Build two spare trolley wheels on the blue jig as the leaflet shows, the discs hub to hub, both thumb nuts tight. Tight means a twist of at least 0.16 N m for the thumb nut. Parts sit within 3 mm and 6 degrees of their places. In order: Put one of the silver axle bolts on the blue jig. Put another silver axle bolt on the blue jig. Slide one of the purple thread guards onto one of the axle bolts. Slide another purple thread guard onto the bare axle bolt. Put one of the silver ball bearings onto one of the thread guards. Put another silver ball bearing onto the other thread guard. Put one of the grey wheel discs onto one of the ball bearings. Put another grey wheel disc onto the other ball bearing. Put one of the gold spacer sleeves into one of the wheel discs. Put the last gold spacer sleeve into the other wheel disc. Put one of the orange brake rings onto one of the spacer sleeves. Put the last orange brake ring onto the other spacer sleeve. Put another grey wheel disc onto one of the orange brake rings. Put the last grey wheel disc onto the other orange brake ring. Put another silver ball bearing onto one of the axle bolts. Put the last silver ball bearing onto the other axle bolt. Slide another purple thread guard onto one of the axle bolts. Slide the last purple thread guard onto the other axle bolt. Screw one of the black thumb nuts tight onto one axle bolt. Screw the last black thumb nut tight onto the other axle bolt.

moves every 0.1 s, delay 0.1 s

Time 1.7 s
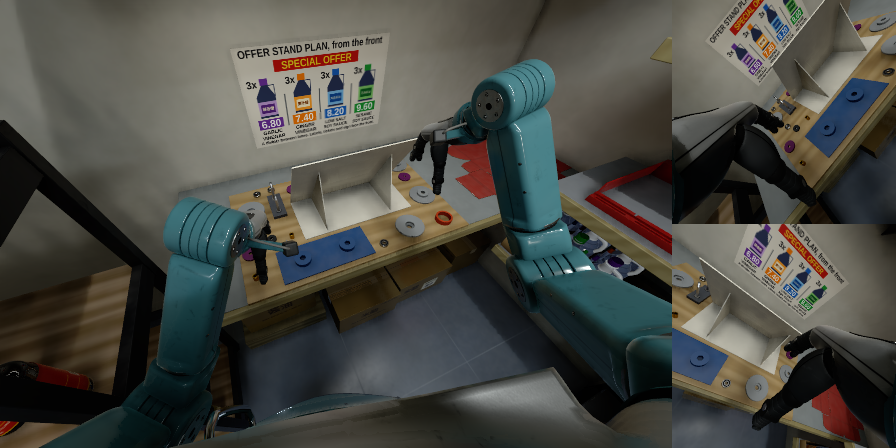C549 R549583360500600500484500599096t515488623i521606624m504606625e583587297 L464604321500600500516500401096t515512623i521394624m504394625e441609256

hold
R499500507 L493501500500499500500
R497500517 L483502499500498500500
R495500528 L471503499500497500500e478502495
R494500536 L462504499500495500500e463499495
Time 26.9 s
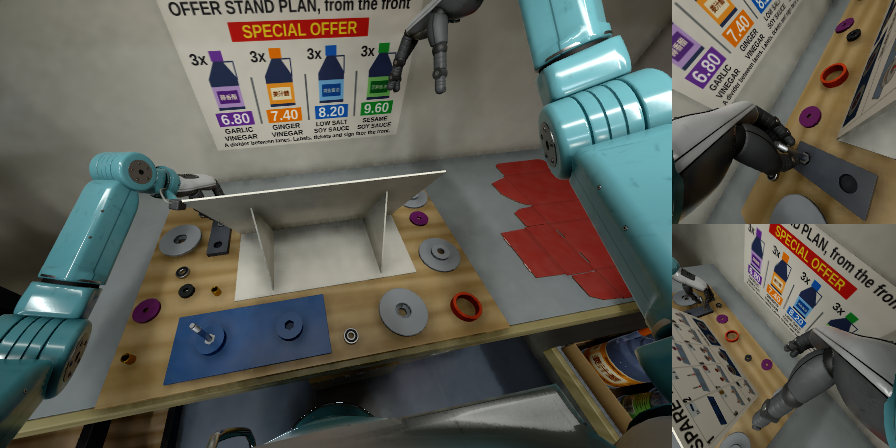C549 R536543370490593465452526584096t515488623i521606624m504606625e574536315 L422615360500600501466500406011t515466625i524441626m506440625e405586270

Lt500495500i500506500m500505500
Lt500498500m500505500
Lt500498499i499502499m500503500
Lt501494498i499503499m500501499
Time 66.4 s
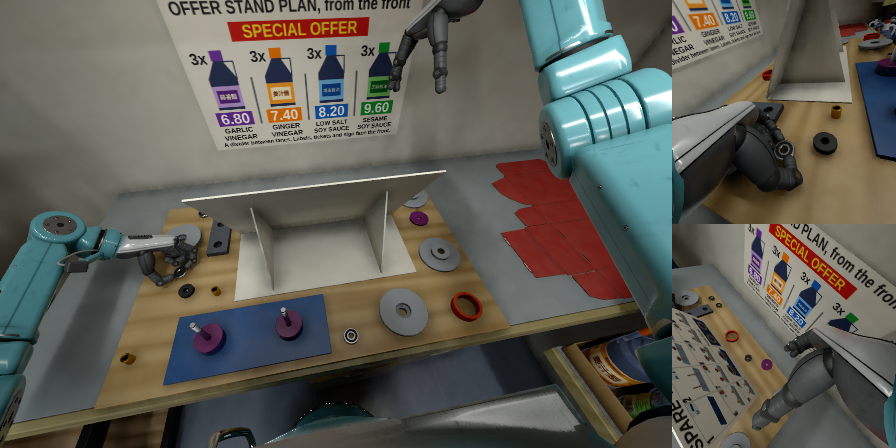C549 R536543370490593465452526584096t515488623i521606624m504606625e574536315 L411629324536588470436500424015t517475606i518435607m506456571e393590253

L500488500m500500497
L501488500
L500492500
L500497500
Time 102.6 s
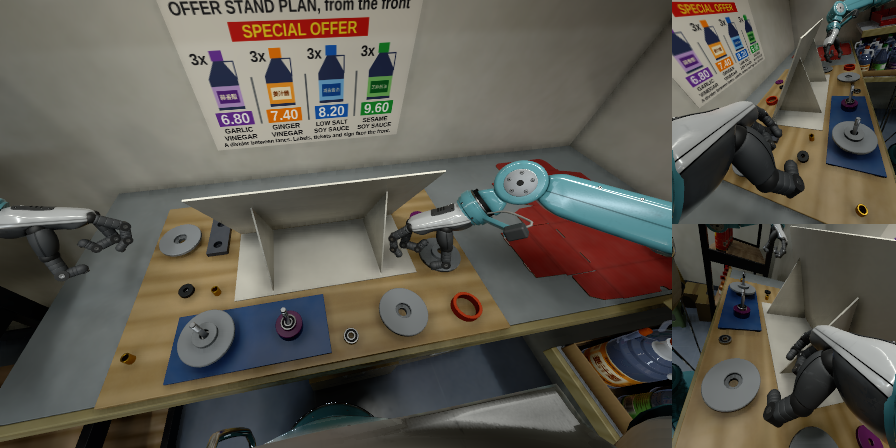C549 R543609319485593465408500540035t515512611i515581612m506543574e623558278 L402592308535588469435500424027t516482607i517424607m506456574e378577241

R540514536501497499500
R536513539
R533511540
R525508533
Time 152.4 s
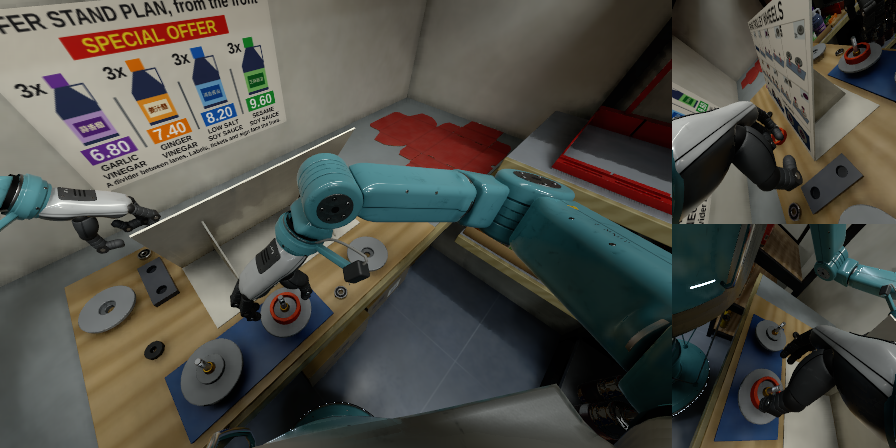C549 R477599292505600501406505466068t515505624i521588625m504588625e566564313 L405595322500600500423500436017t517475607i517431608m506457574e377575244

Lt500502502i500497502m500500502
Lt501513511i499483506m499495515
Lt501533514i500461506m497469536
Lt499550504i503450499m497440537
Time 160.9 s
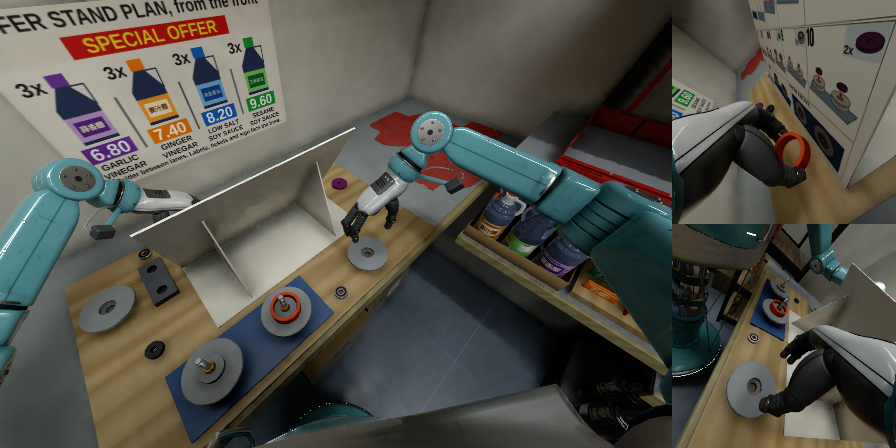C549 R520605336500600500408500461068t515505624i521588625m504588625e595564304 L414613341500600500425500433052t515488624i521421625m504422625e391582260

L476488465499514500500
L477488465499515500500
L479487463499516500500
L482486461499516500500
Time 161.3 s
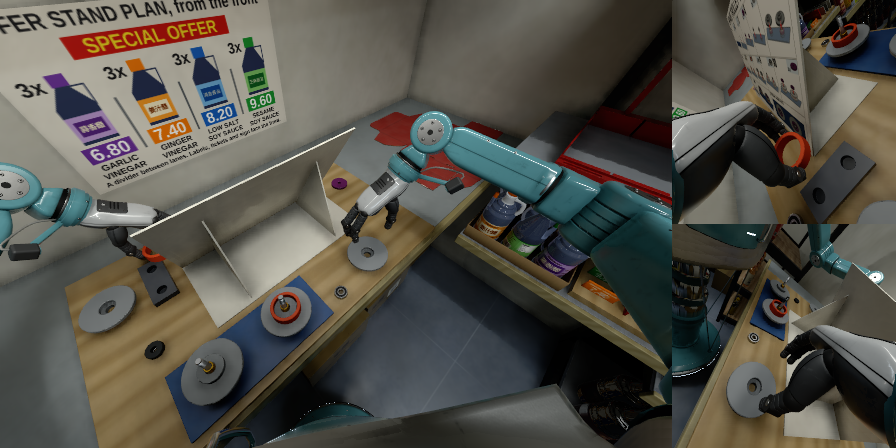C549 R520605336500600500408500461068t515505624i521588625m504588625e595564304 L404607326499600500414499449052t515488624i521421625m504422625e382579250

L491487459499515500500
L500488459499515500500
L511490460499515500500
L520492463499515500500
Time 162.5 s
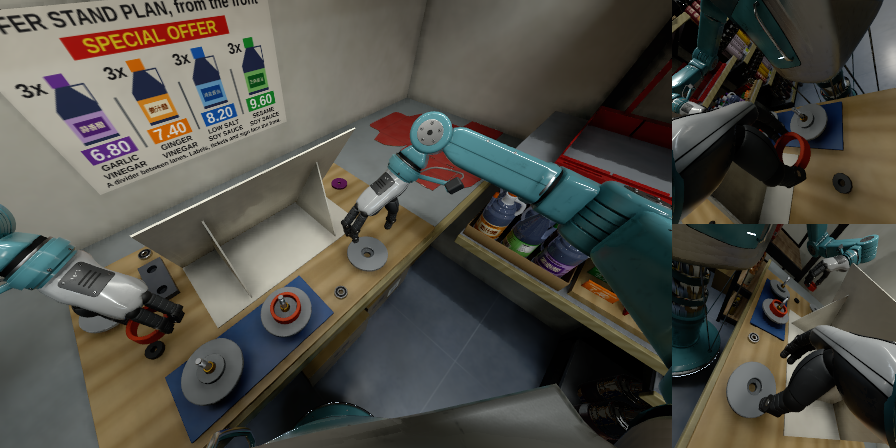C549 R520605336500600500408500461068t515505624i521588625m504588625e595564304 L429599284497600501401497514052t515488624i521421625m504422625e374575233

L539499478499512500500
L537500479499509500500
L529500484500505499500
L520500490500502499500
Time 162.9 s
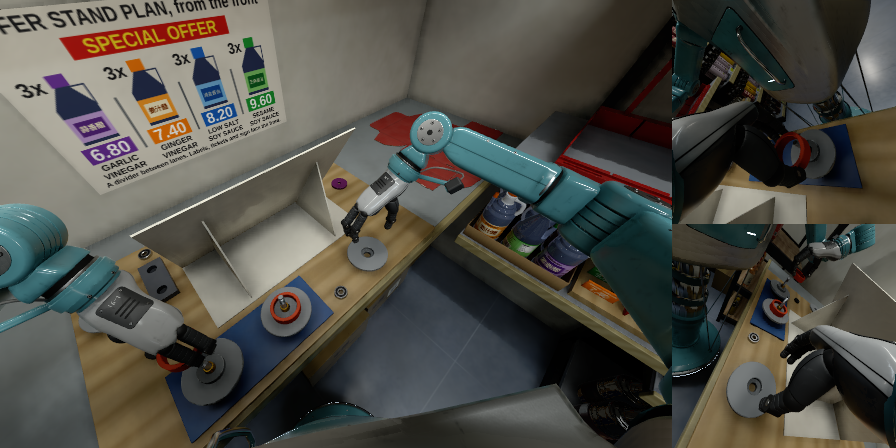C549 R520605336500600500408500461068t515505624i521588625m504588625e595564304 L445599275497600501404497529052t515488624i521421625m504422625e379580239

L510500496
L503500499
hold
hold
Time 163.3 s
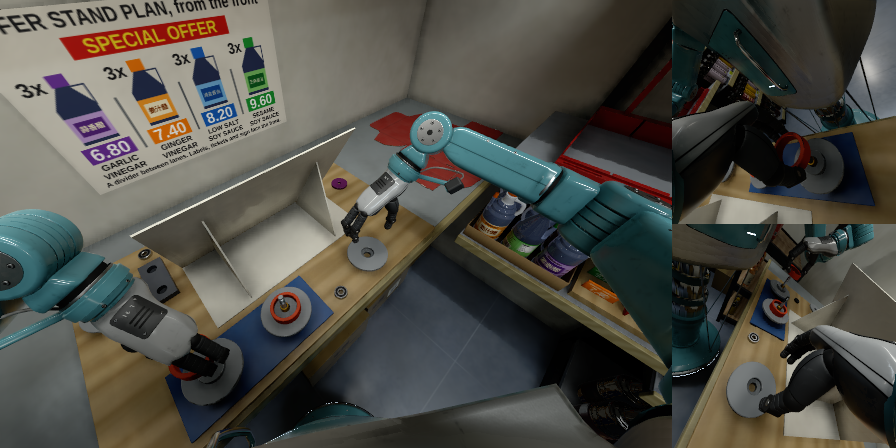C549 R520605336500600500408500461068t515505624i521588625m504588625e595564304 L449599273498600501405497530052t515488624i521421625m504422625e381583241

hold
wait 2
L499502499500500501500
L499505498
L500507499500500501500
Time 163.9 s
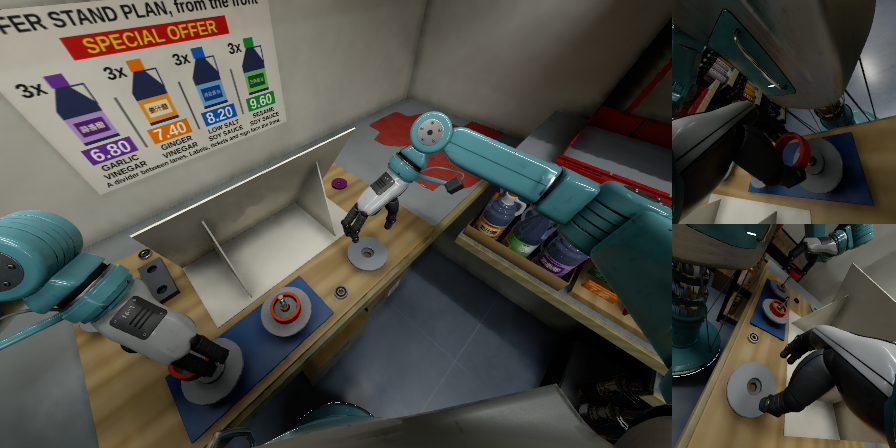C549 R520605336500600500408500461068t515505624i521588625m504588625e595564304 L448599273497600501405497530052t515488624i521421625m504422625e381582241

L500507500
L500507500
L500509500
L500515500
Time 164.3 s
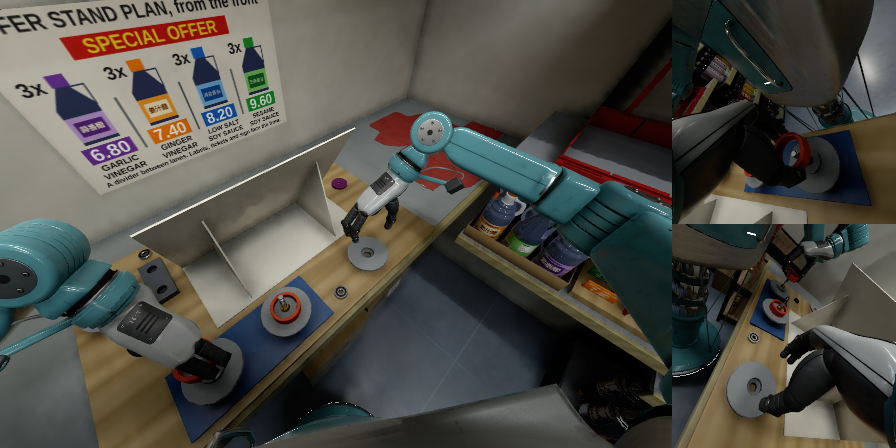C549 R520605336500600500408500461068t515505624i521588625m504588625e595564304 L448603273497600501405496530052t515488624i521421625m504422625e381583240

L500521500
L500523500
L500520500
L500515500
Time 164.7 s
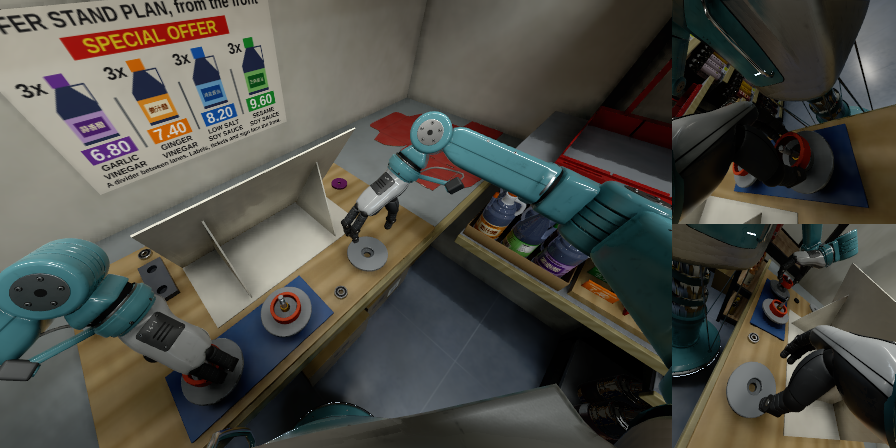C549 R520605336500600500408500461068t515505624i521588625m504588625e595564304 L448611273497600501405497530052t515488624i521421625m504422625e382585236

L500511500
L500509500
L500507500
L500504500
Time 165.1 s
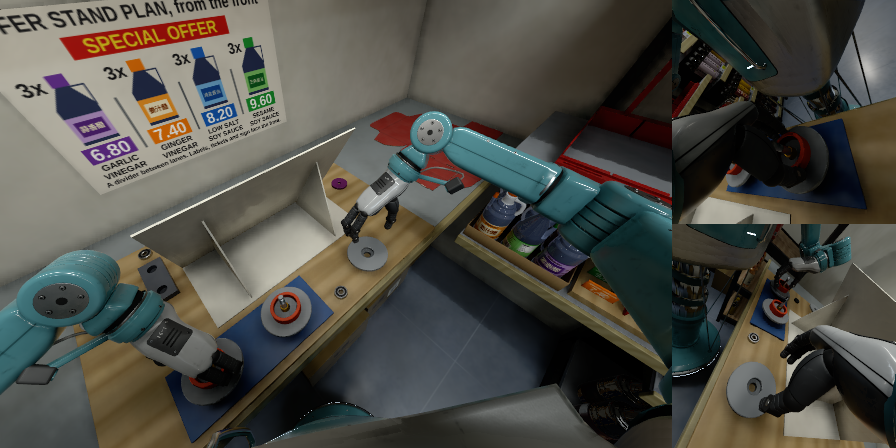C549 R520605336500600500408500461068t515505624i521588625m504588625e595564304 L448616273497600501405497530052t515488624i521421625m504422625e382586233

L500502500
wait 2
L500500500t500494500i499503500m500502500
L500499500t500499500i500500501m500501500
Lt500501500i500499500m500499500
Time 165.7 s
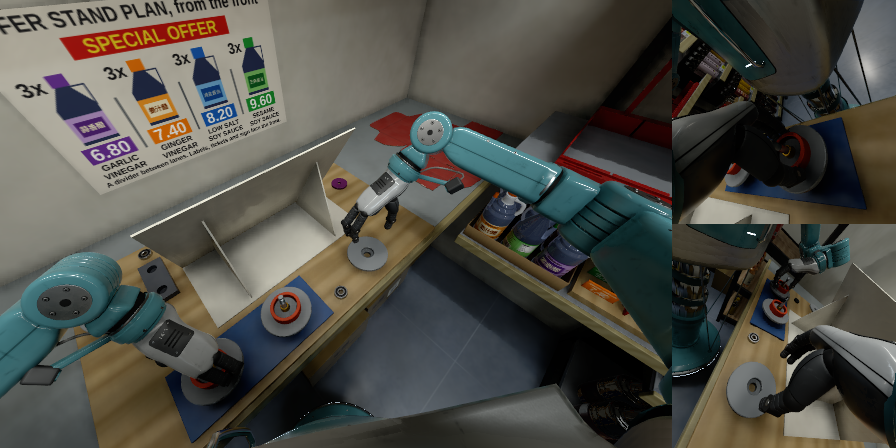C549 R520605336500600500408500461068t515505624i521588625m504588625e595564304 L448617273497600501405497530052t515488624i521421625m504422625e382587233

Lt500502500i500499500m500498500
L500499500t500502500i500498500m500497500
L500497500t500503500i500497500m500497500
L500491500t500506500i500493500m500492500
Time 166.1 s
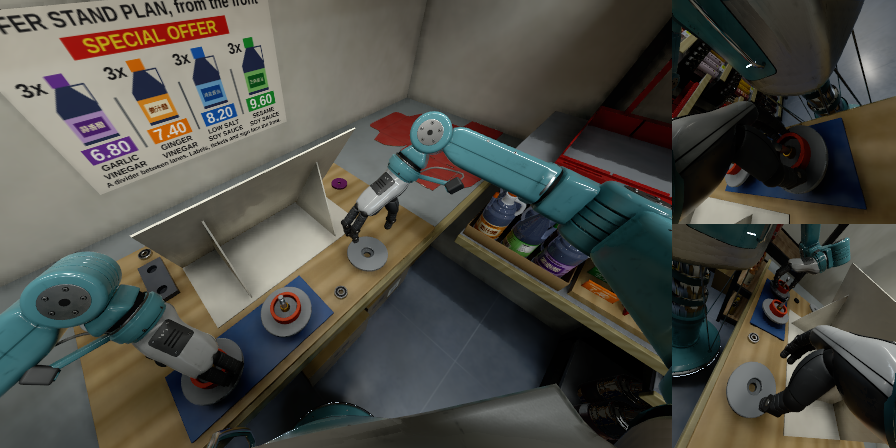C549 R520605336500600500408500461068t515505624i521588625m504588625e595564304 L448616273497600501405496530056t515490624i521419625m504420625e382587233

L500484500t500504500
L500475500
L500469500e500495515
L500469500i500499500
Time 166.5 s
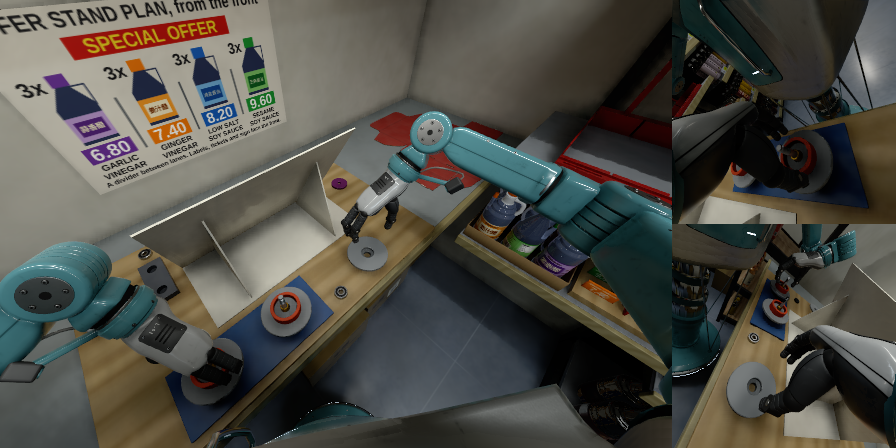C549 R520605336500600500408500461068t515505624i521588625m504588625e595564304 L448610273497600501405496530067t515495625i521412625m504412625e381585236

L500474500
L500485500
L500495500
hold
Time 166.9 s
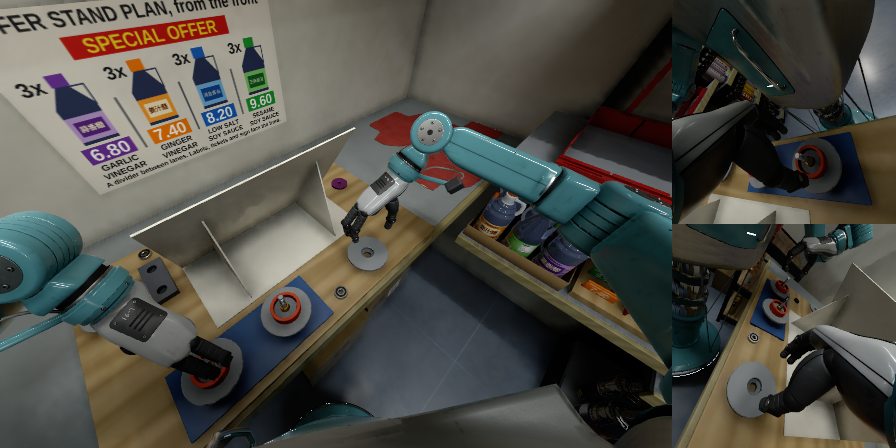C549 R520605336500600500408500461068t515505624i521588625m504588625e595563304 L448599272496600501405496530068t515495624i521412625m504412625e381583241

hold
R499509502t500495500i500506500m500506500e499500500
R498518504t500498500i500503500m500503500 L500500500
R498520504t500493500i500507500m500507500
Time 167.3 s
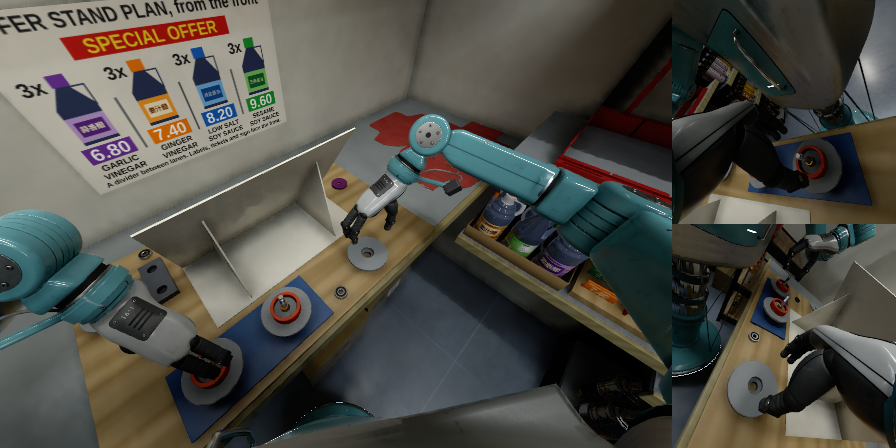C549 R520608337500600500408500461073t515503624i521591625m504591626e595564304 L448599273497600501405496530068t515495624i521412625m504412625e381583242

R499517503t500489500i500510500m500510500
R499510502t500485498i500515498m500515499
Rt500484495i500516495m500517496
R500500500t500487495i500511495m500513496
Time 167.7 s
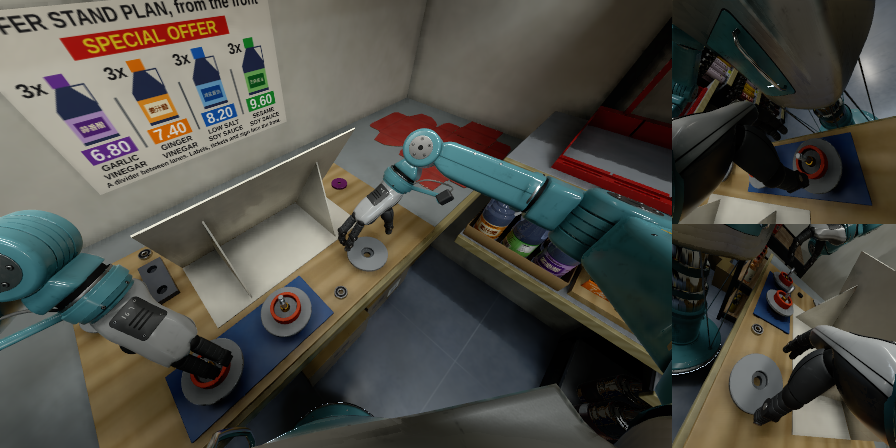C549 R519614338500600500408500461096t515490623i522604625m504604625e593566304 L448599273497600501405496530068t515495624i521412625m504412625e381583241

Rt500492496m500507497
Rt500497498
hold
hold
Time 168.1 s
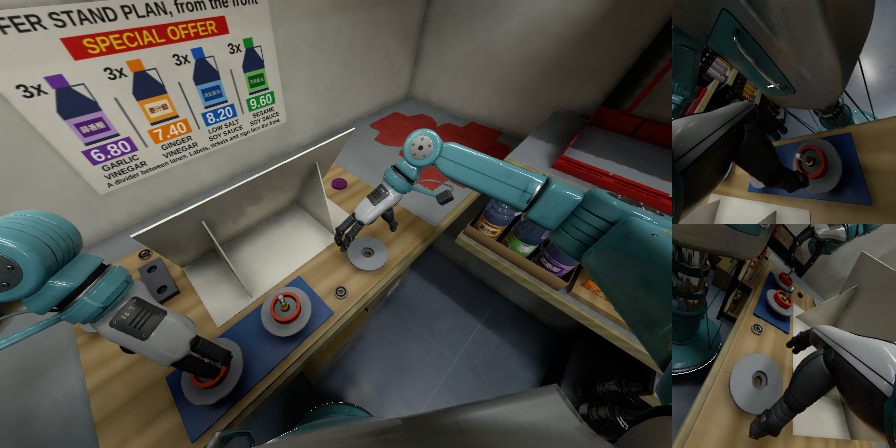C549 R519613338500600500408500461096t515480619i522613620m504613622e593566304 L448599273497600501405496530068t515495624i521412625m504412625e381583241

hold
R500507498
R501515495
R501520495
R501521497
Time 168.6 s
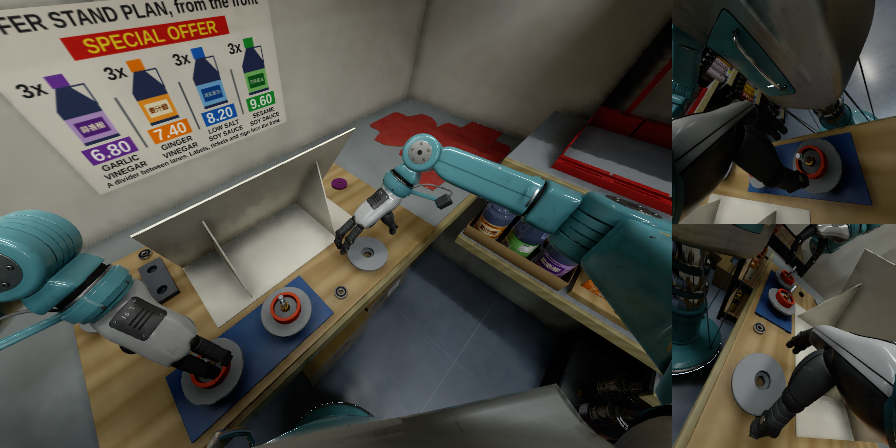C549 R519616337500600500408500461096t515481619i522613620m504613622e593568303 L448599273497600501405496530068t515495624i521412625m504412625e381583241

R500518499
R500514499
R500510500501500500500
R500508500
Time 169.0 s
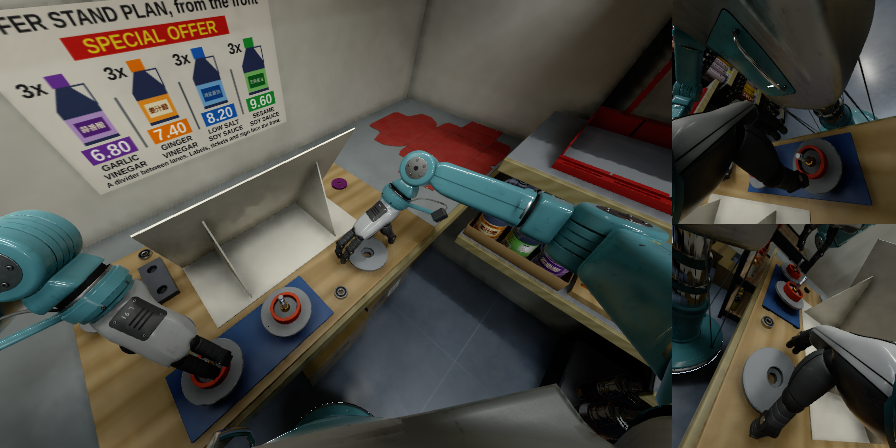C549 R520624336500600500408500461096t515481619i522613620m504613622e593571302 L448599273497600501405496530068t515495624i521412625m504412625e381583241

hold
hold
R500500500t500503502i500496502m500497502
Rt500505503i500494503m500495503
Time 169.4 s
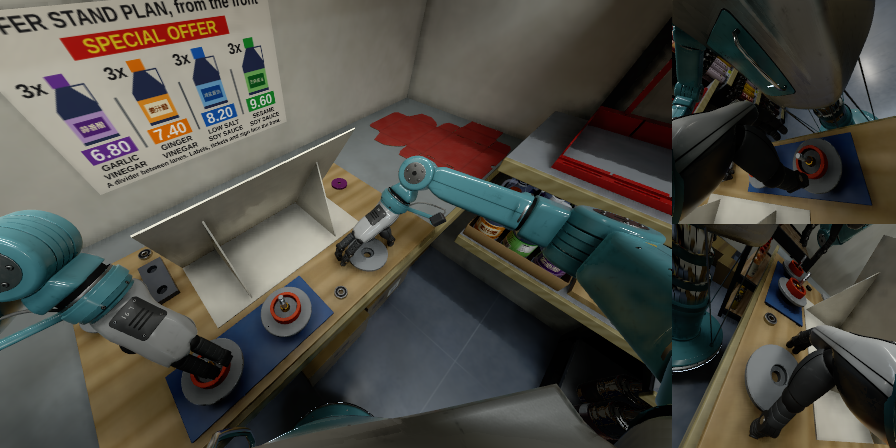C549 R520626336500600500408500461096t515481619i522613620m504613622e593572302 L448599273497600501405496530068t515495624i521412625m504412625e381583241

Rt500506503m500495503
Rt500506502i500495502m500494502
Rt500505502i500496502m500494501
Rm500495501
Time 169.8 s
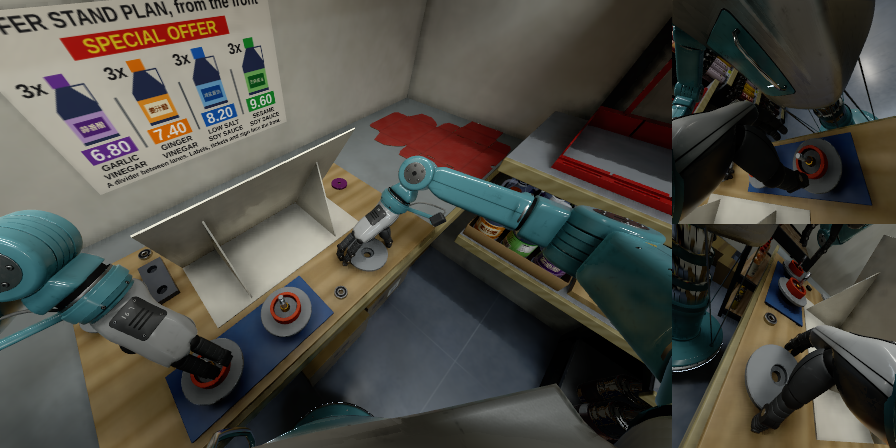C549 R520626336500600500408500461096t515486622i522607623m504608625e593572302 L448599273497600501405496530068t515495624i521412625m504412625e381583241

Rm500495500
Rt500503501i500497501m500495500
Rt500498500m500495500
Ri500495500m500495500
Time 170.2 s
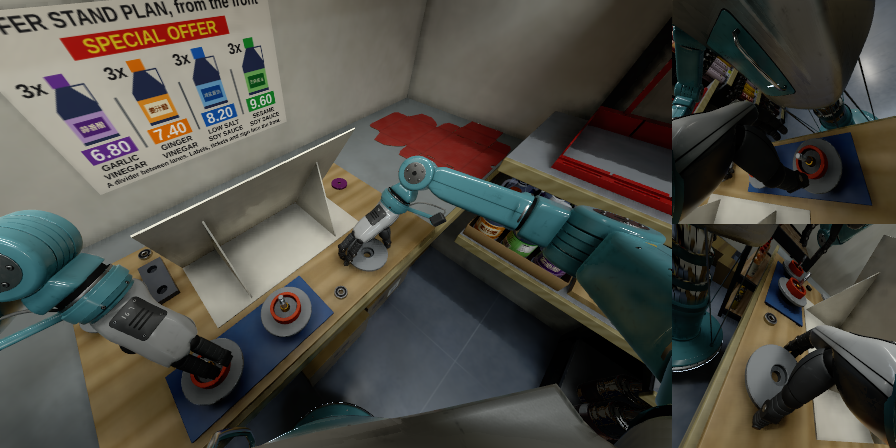C549 R520626336500600500408500461096t515489623i522604625m504601625e593572302 L448599273497600501405496530068t515495624i521412625m504412625e381583241

Ri500498500m500495500
Rt500505502i499497501m500499500
Rt500512504i499496502m500499501
Rt500517504i499491502m500497500
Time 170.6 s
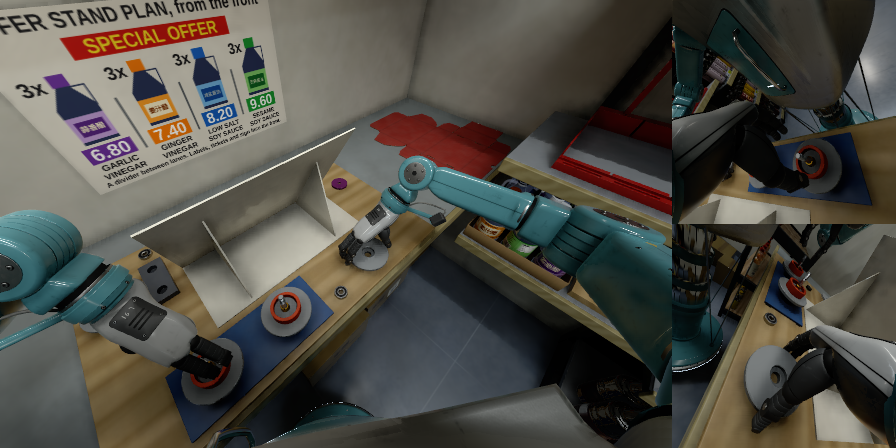C549 R520626336500600500408500461096t515486622i521601625m504597625e593572302 L448599273497600501405496530068t515495624i521412625m504412625e381583241

Rt500515504m500496500
R499500500i500490502m500495500
R499497500
R500493500
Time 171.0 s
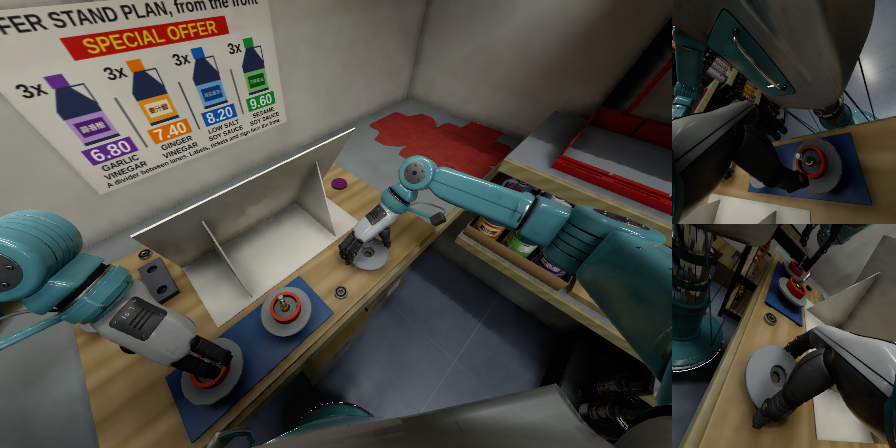C549 R520626336500600500408500461095t515489623i521600626m504597625e593572302 L448599273497600501405496530068t515495624i521412625m504412625e381583241

R500489500
R500488500
R500486500
R500486500
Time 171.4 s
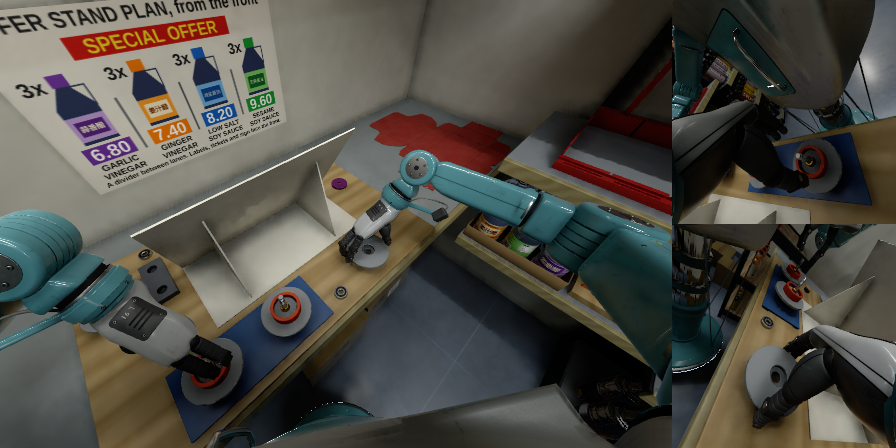C549 R520622336500600500408500461094t515490624i522600626m504598625e593570302 L448599273497600501405496530068t515495624i521412625m504412625e381583241

R500491500
hold
hold
R496493496
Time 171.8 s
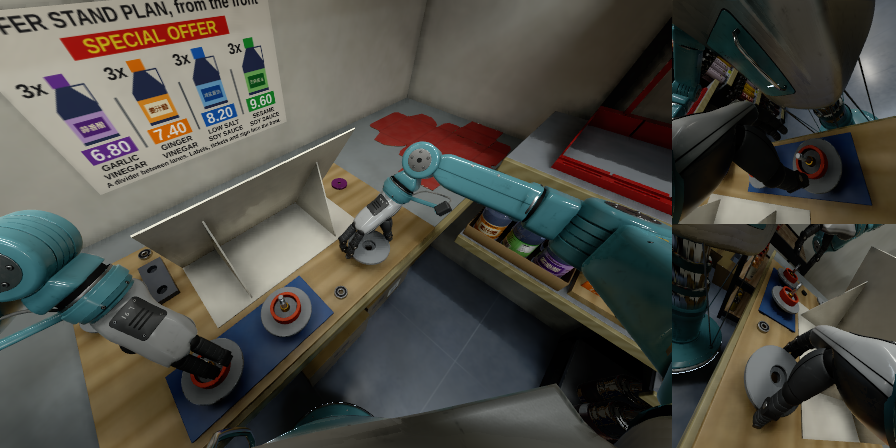C549 R520618336500600500408500461094t515490624i522600626m504598625e594569302 L448599273497600501405496530068t515495624i521412625m504412625e381583241

R490485492e500493504
R482478486e499491505
R477474480e495491506
R473474476e492493507
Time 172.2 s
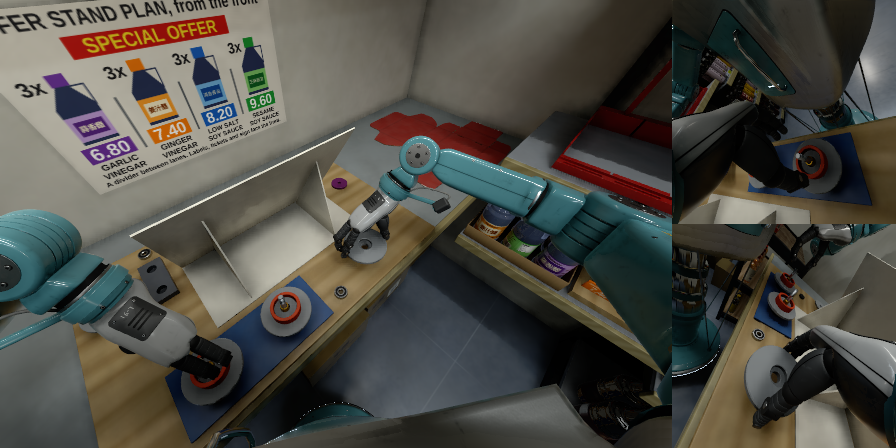C549 R516613333500600501408500461094t515490624i522600626m504598625e593567304 L448599272497600501405496530068t515495624i521412625m504412625e381582242

R471478475e489494508
R469481474
R469483474
R468486473500500500500
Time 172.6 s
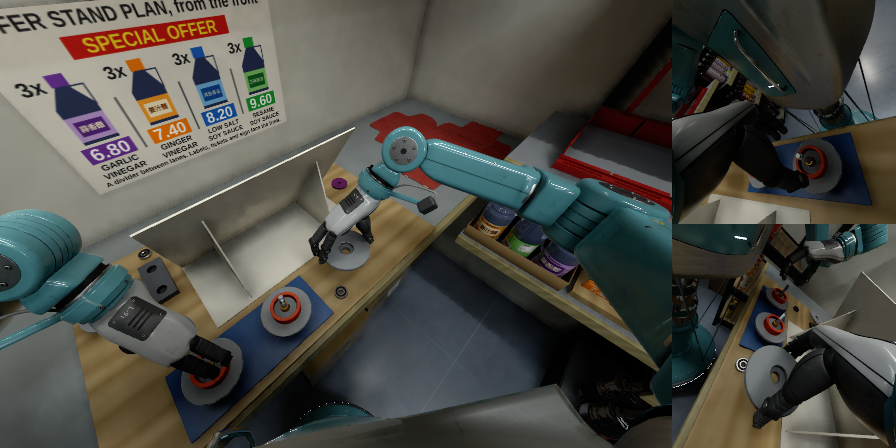C549 R503603322500600501408501461094t515490624i522600626m504598625e589564307 L448599272497600501405496530068t515495624i521412625m504412625e381582241

R468489472t499513503m501495500
R467491471
R467493471
R466496471
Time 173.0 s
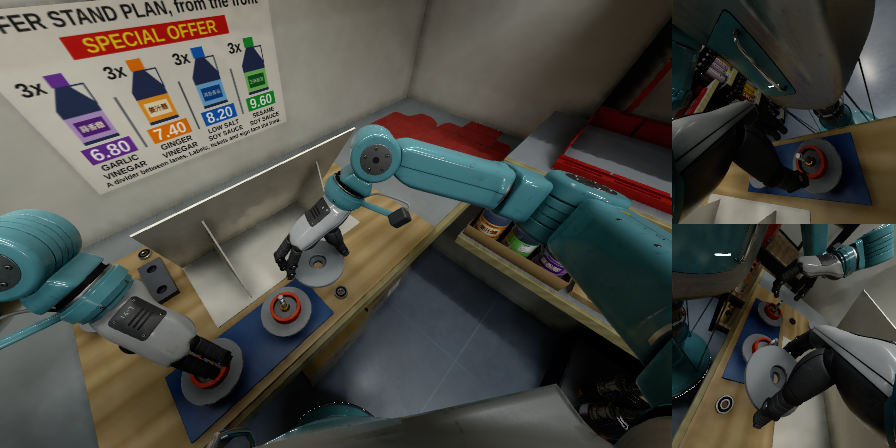C549 R490598311501600501408501461094t515490624i522600626m504598625e579563311 L448599273497600501405496530068t515495624i521412625m504412625e381583242

R468499473
R475502479
R484504487
R493503494
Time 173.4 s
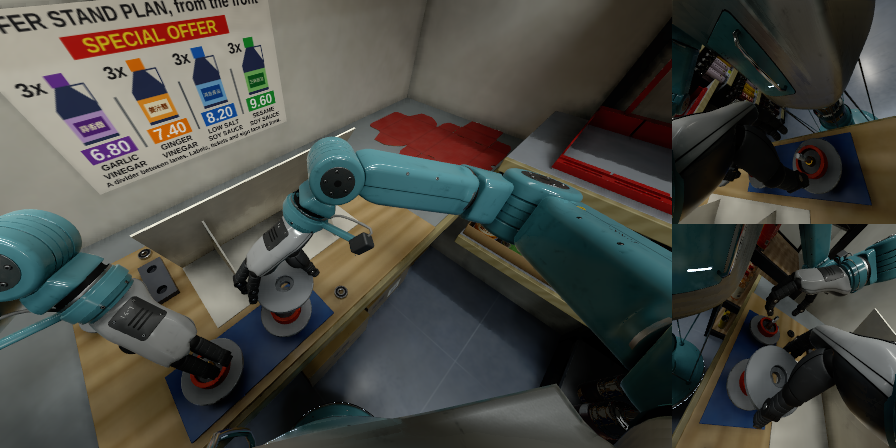C549 R476598299501600501408501461094t514490624i522600626m504598625e566564313 L448599273497600501405496530068t515495624i521412625m504412625e381583242

hold
hold
R500500500501500500500
hold
